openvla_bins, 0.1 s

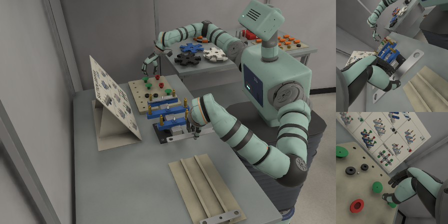R -97 -216 1435, 3 81 59, -95 20 -23, 27, tips 13 20 104, 18 60 106, 3 59 105. L 90 74 893, 0 80 61, 28 58 -76, 19, tips 12 -23 104, 17 -55 105, 3 -55 105. Base. Camera 750, -3 -81 -58

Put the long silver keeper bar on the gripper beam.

128 128 128 128 128 128 86 128 128 128 128 128 128 128 128 128 122 115 136 128 128 129 14 128 128 128 128 128 128 128 128 128 128 128 128
